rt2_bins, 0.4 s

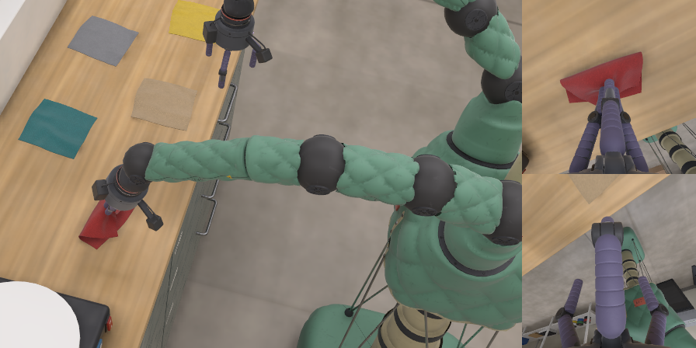R 628 -124 213, 0 0 -100, 0 -100 0, 102. L 788 195 44, 31 -17 -93, -1 -98 18, 4. Camera 460 1204 1494, 2 -64 -77, -97 -21 15

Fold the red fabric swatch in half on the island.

0 128 128 128 128 128 128 0 133 131 111 127 127 98 252
